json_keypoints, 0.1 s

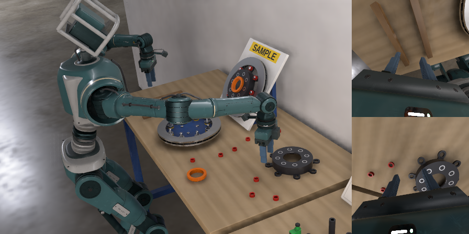R 548 -480 78, 0 1 -100, 73 68 1, 60. L 326 268 149, 1 0 -100, -52 -85 0, 52. Base. Camera -75 -1711 968, 22 86 -45, 94 -30 -13
{"right": {"points": [548.5, -481.4, 197.8, 519.2, -507.3, 77.6, 577.6, -453.1, 78.0]}, "left": {"points": [325.7, 268.0, 268.7, 307.7, 237.4, 148.6, 345.1, 298.5, 148.8]}, "base": [0.0, 0.0, 0.000]}

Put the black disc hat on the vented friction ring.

{"right": {"points": [553.1, -487.0, 198.4, 523.7, -513.5, 78.3, 582.6, -459.9, 78.5]}, "left": {"points": [326.0, 267.9, 268.7, 308.1, 237.2, 148.6, 345.4, 298.4, 148.8]}, "base": [0.1, 0.1, 0.000]}
